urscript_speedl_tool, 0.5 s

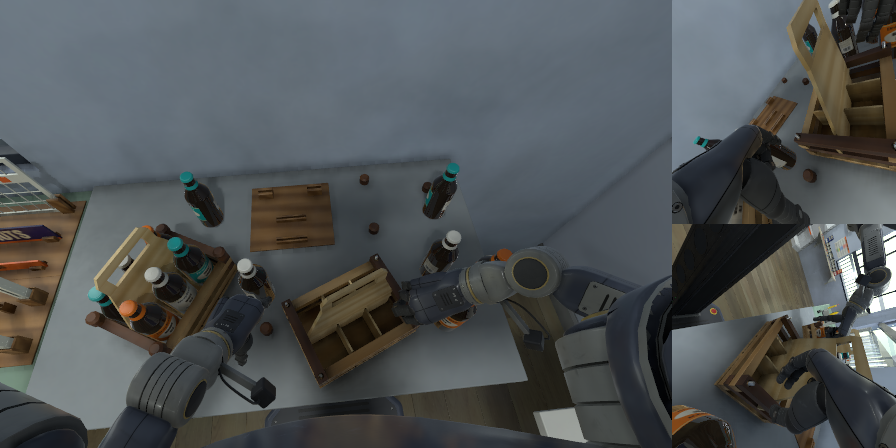R 153 626 187, -15 91 39, -89 5 -45, 30, tips 15 24 125, 24 69 125, 6 69 125, -10 40 66, -22 39 60. L -152 636 137, -3 100 5, -31 4 -95, 71, tips 15 12 123, 15 -105 124, 6 -44 75, -10 -40 66, -21 -39 59. Base. Head -6 60. Camera 773, 0 87 50, 100 0 0

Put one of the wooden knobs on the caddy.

speedl(in_tool([0.000, 0.000, 0.000, 0.00, 0.00, 0.00]), a=5) # right
rq_move(175) # right
set_thumb([0.000, 0.000, 0.000]) # right
set_index([0.000, 0.000, 0.000]) # right
set_middle([0.000, 0.000, 0.000]) # right
set_ring([0.000, 0.000, 0.000]) # right
set_little([0.000, 0.000, 0.000]) # right
speedl(in_tool([-0.013, -0.019, 0.026, -0.01, 0.02, -0.07]), a=5) # left
rq_move(149) # left
set_thumb([0.000, -0.048, 0.002]) # left
set_index([0.000, 0.040, 0.003]) # left
set_middle([0.000, 0.000, 0.000]) # left
set_ring([0.000, 0.000, 0.000]) # left
set_little([0.000, 0.000, 0.000]) # left
set_base([0.000, 0.000, 0.000])
set_head([0.00, 0.00])
